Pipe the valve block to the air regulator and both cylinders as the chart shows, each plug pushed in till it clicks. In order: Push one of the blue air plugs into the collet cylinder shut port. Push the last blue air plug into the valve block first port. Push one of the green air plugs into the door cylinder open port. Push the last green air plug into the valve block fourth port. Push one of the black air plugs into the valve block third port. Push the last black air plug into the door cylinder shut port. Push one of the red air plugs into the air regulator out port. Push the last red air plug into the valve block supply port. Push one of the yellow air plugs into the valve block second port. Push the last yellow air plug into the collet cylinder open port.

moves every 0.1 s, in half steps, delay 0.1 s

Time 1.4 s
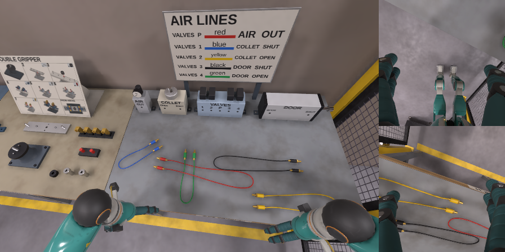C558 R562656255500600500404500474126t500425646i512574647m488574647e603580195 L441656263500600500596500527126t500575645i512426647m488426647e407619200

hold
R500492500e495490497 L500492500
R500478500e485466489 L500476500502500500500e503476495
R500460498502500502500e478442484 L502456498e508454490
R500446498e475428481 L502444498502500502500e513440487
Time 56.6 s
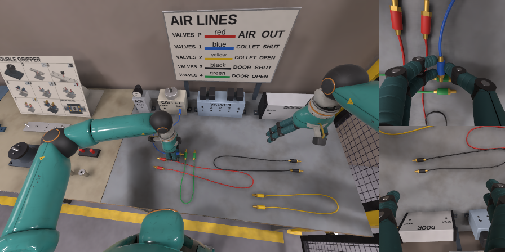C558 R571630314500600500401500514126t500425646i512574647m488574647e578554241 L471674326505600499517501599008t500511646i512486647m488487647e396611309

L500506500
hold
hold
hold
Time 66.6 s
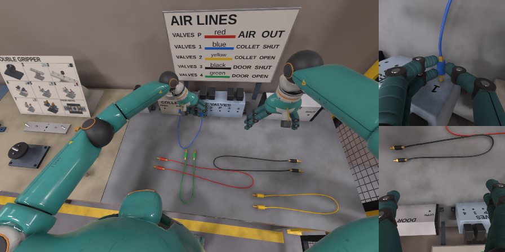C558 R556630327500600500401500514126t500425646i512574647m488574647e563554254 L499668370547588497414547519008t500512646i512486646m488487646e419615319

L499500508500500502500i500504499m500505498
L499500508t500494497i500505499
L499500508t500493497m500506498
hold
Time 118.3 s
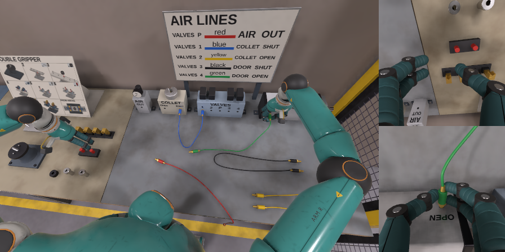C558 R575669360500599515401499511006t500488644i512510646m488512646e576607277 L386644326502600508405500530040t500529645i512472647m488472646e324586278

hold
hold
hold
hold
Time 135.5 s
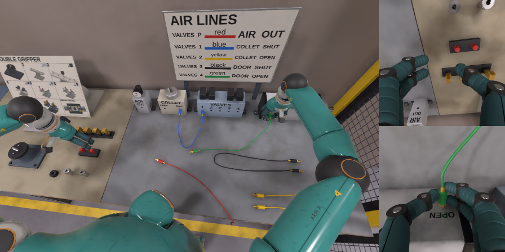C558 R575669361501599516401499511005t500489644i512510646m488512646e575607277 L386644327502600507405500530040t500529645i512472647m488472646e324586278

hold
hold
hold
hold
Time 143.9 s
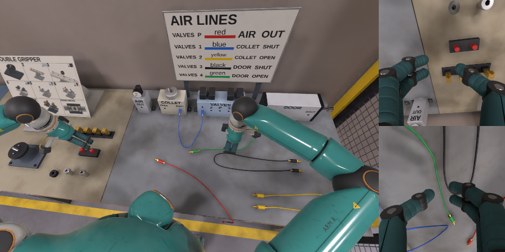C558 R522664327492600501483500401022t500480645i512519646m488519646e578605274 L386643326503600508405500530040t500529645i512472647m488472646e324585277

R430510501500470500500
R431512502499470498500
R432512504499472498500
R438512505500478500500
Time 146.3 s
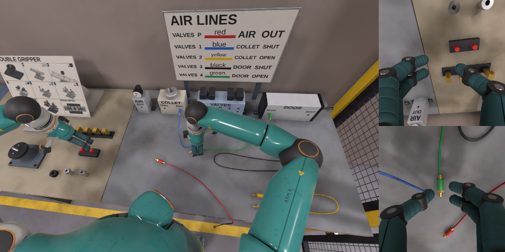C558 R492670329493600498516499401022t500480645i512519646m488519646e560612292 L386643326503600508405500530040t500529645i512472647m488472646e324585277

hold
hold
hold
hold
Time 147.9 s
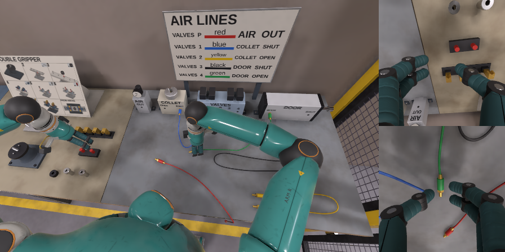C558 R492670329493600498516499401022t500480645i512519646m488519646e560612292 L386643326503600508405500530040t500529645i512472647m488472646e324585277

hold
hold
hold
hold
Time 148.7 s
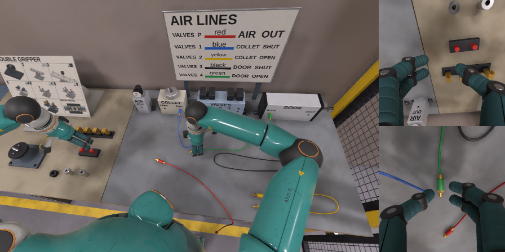C558 R492670329493600498516499401022t500480645i512519646m488519646e560612292 L386643326503600508405500530040t500529645i512472647m488472646e324585277

hold
hold
hold
hold
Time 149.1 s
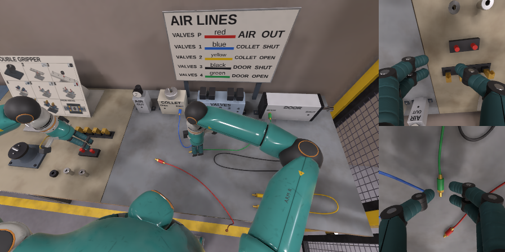C558 R492670329493600498516499401022t500480645i512519646m488519646e560612292 L386643326503600508405500530040t500529645i512472647m488472646e324585277

hold
hold
hold
hold
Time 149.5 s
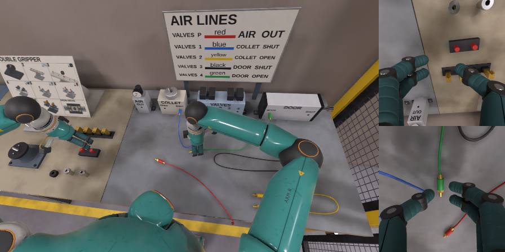C558 R492670329493600498516499401022t500480645i512519646m488519646e560612292 L386643326503600508405500530040t500529645i512472647m488472646e324585277

hold
hold
hold
hold
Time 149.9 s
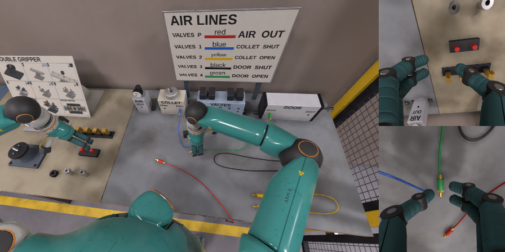C558 R492670329493600498516499401022t500480645i512519646m488519646e560612292 L386643326503600508405500530040t500529645i512472647m488472646e324585277

hold
hold
hold
hold
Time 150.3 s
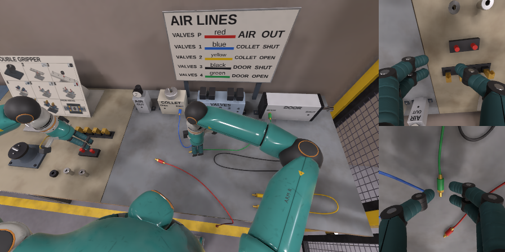C558 R492670329493600498516499401022t500480645i512519646m488519646e560612292 L386643326503600508405500530040t500529645i512472647m488472646e324585277

hold
hold
hold
hold
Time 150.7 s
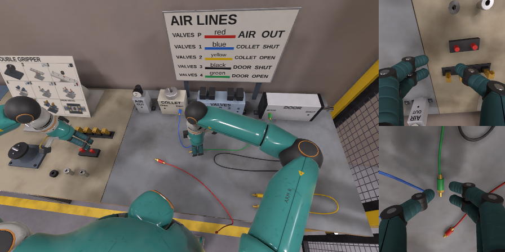C558 R492670329493600498516499401022t500480645i512519646m488519646e560612292 L386643326503600508405500530040t500529645i512472647m488472646e324585277

hold
hold
hold
hold
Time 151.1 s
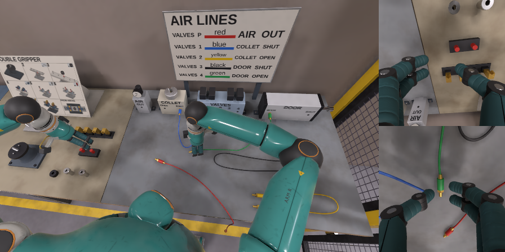C558 R492670329493600498516499401022t500480645i512519646m488519646e560612292 L386643326503600508405500530040t500529645i512472647m488472646e324585277

hold
hold
hold
hold
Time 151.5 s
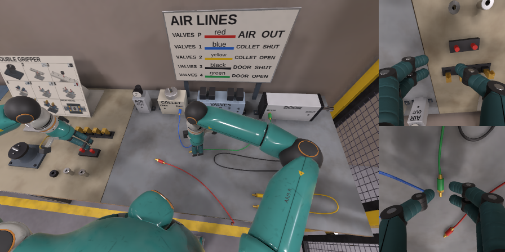C558 R492670329493600498516499401022t500480645i512519646m488519646e560612292 L386643326503600508405500530040t500529645i512472647m488472646e324585277

hold
hold
hold
hold
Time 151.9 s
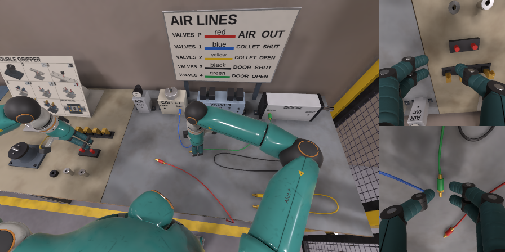C558 R492670329493600498516499401022t500480645i512519646m488519646e560612292 L386643326503600508405500530040t500529645i512472647m488472646e324585277

hold
hold
hold
hold
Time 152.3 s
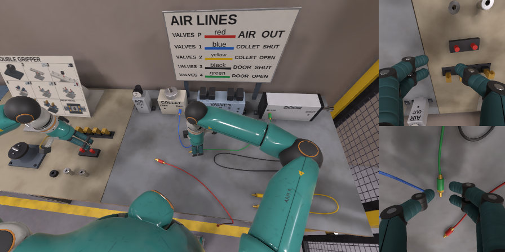C558 R492670329493600498516499401022t500480645i512519646m488519646e560612292 L386643326503600508405500530040t500529645i512472647m488472646e324585277

R498506501
R498512501
R500516503
R500518503500498500500
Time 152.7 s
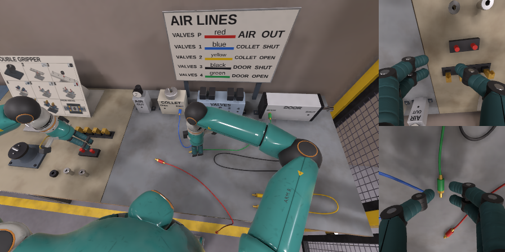C558 R492672329493600497516498401022t500480645i512519646m488519646e559612292 L386643326503600508405500530040t500529645i512472647m488472646e324585277

R500518500
R500518500
R500518500
R500518500
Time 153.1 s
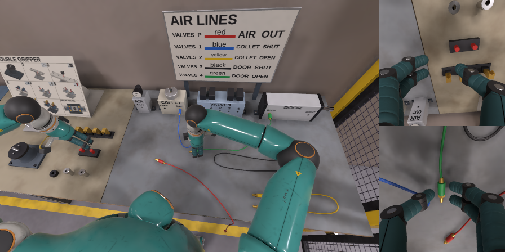C558 R492675330493600497517498401022t500480645i512519646m488519646e559614292 L386643326503600508405500530040t500529645i512472647m488472646e324585277

R500514500
R500512500
hold
hold
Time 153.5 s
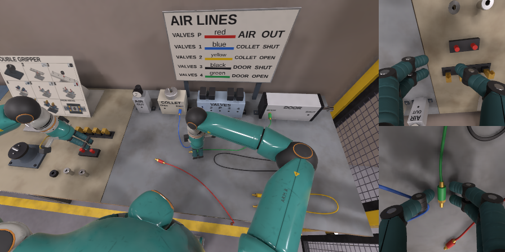C558 R492679330493600497517499401021t500480645i512519646m488519646e559616291 L386643326503600508405500530040t500529645i512472647m488472646e324585277

Rt500504500i500497500m500497500
Rt500505500i500496500m500496500
Rm500496500
R502502499t500505500i500496500m500496500
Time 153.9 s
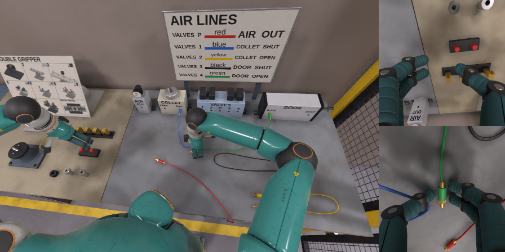C558 R492679330493600498517499401017t500483646i512516646m488516646e559616292 L386643326503600508405500530040t500529645i512472647m488472646e324585277

Rt500505500i500496500m500496500
Rt500505500m500496500
Rt500506499i500496500m500496500
Rt500501499i500501500m500495500
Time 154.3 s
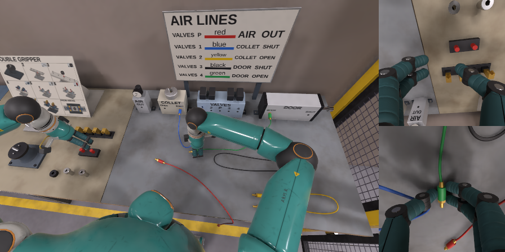C558 R492678330493600498517499401011t500485646i512513646m488513646e559616291 L386643326503600508405500530040t500529645i512472647m488472646e324585277

Rt500503498i500499499m500499499
Rt500506497i500496498m500497498
Rt500509497i500494498m500497498
Rt500508498
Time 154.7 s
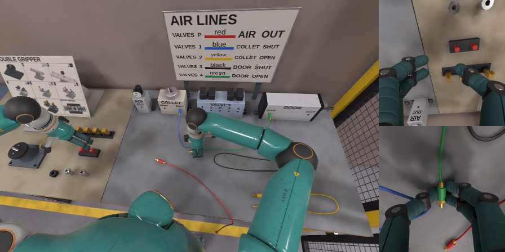C558 R492679330493600498517499401009t500486645i512513646m488512646e559616291 L386643326503600508405500530040t500529645i512472647m488472646e324585277

Rt500507498m500496499
hold
Rm500495498
hold
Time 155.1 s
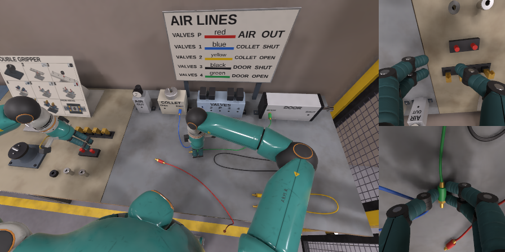C558 R492679330493600498517499401008t500487645i512513646m488512646e559616291 L386643326503600508405500530040t500529645i512472647m488472646e324585277

hold
hold
hold
hold
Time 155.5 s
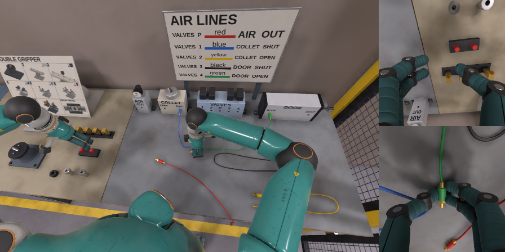C558 R492679330493600498517499401008t500487645i512513646m488512646e559616291 L386643326503600508405500530040t500529645i512472647m488472646e324585277

hold
hold
hold
hold
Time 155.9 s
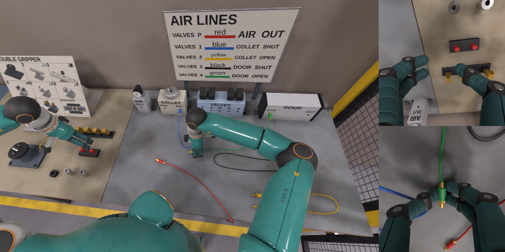C558 R492679330493600498517499401008t500487645i512513646m488512646e559616291 L386643326503600508405500530040t500529645i512472647m488472646e324585277

hold
hold
hold
hold
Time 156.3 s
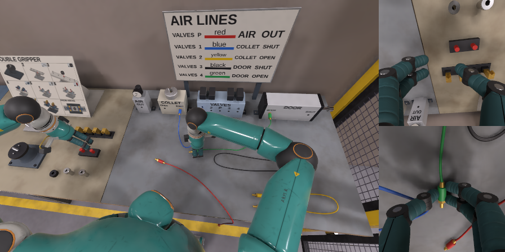C558 R492679330493600498517499401008t500487645i512513646m488512646e559616291 L386643326503600508405500530040t500529645i512472647m488472646e324585277

hold
hold
R500496500
R500490500
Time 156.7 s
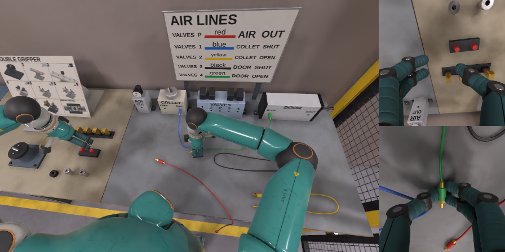C558 R492679330493600497517499401008t500487645i512513646m488512646e559616291 L386643326503600508405500530040t500529645i512472647m488472646e324585277

R500486500t500505498i500495498
R500486500t500504499i500496499m500497499
R500486500
R500486500
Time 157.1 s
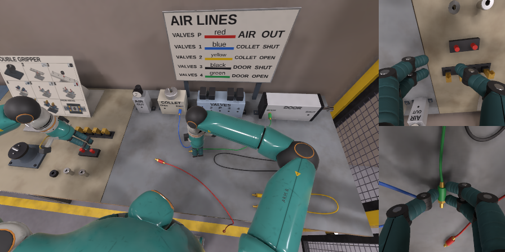C558 R492676330493600497517499401009t500487646i512513646m488512646e559615292 L386643326503600508405500530040t500529645i512472647m488472646e324585277

hold
hold
R500500500
hold
